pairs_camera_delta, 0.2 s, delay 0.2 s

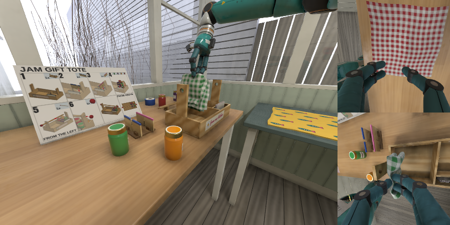R 109 -157 461, -24 97 9, 66 9 75, 0, tips 0 -11 146, 12 4 147, -12 5 147. L -432 135 -42, 0 94 34, -71 -24 66, 35, tips 0 26 145, 12 -26 147, -12 -25 146. Base. Head -46 20. Camera 244, 0 -94 -34

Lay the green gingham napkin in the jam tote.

R: position x=-5 y=+7 z=+3 rotation rx=-1.2 ry=-0.4 rz=+1.1 thumb thumb_x=+0 thumb_y=+13 thumb_z=-6 index index_x=+0 index_y=-10 index_z=-5 middle middle_x=+0 middle_y=-9 middle_z=-4 | L: grip=+1 thumb thumb_x=+0 thumb_y=+1 thumb_z=+0 index index_x=+0 index_y=+1 index_z=+0 middle middle_x=+0 middle_y=+0 middle_z=+0 | head pan=+0.1 tilt=+0.1
